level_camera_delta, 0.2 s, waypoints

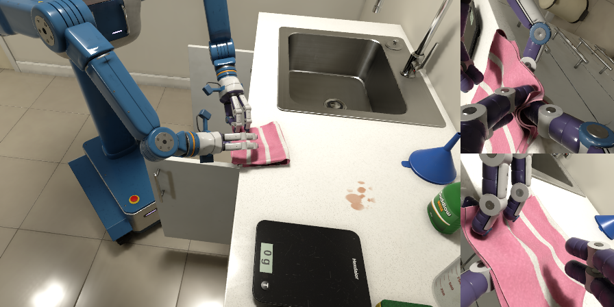R 62 592 557, 86 35 38, 51 -70 -50, 50, tips 0 -34 146, 12 33 146, -12 33 147. L 45 608 626, 21 54 -81, -40 81 43, 0, tips 0 -3 142, 12 -10 148, -12 -29 147. Camera 1526, 3 75 66, 100 -4 0

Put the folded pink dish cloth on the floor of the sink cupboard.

R503500500500500499497t500503500i500500500m500500500 L502501505500500500500t500476481i500531483m500500500
